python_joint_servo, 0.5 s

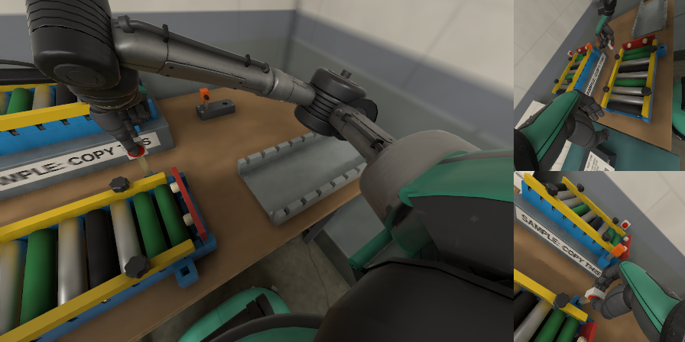R joints 90 27 -68 117 51 -103 75, 472 0 995, 0 0 -100, 100 4 0, 12, tips 15 31 124, 23 58 125, 6 59 125, -10 43 56, -22 42 51. L joints 114 114 -74 123 122 -86 -30, 317 388 1065, 0 0 -100, -71 71 0, 24, tips 15 -27 124, 21 -66 125, 4 -66 125, -13 -67 122, -28 -69 110. Torso joints 204. Base. Head -32 42. Camera 144 -44 1246, 50 -39 -77, -52 -85 9
right.servo_j([1.564, 0.465, -1.185, 2.046, 0.893, -1.805, 1.314])
right.gripper.move(0.012)
right.move_thumb(0.015, 0.031, 0.124)
right.move_index(0.023, 0.058, 0.125)
right.move_middle(0.006, 0.059, 0.125)
right.move_ring(-0.010, 0.043, 0.056)
right.move_little(-0.022, 0.042, 0.051)
left.servo_j([1.997, 1.997, -1.290, 2.151, 2.124, -1.498, -0.520])
left.gripper.move(0.024)
left.move_thumb(0.015, -0.027, 0.124)
left.move_index(0.021, -0.066, 0.125)
left.move_middle(0.004, -0.066, 0.125)
left.move_ring(-0.013, -0.067, 0.122)
left.move_little(-0.028, -0.069, 0.110)
torso.move(0.204)
base.move(0.000, 0.000, 0.000)
head.move(-0.559, 0.733)

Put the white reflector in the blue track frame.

right.servo_j([1.554, 0.468, -1.190, 2.053, 0.876, -1.808, 1.341])
right.gripper.move(0.000)
right.move_thumb(0.018, 0.050, 0.118)
right.move_index(0.022, 0.048, 0.122)
right.move_middle(0.006, 0.050, 0.121)
right.move_ring(-0.010, 0.044, 0.056)
right.move_little(-0.021, 0.041, 0.052)
left.move_index(0.021, -0.067, 0.126)
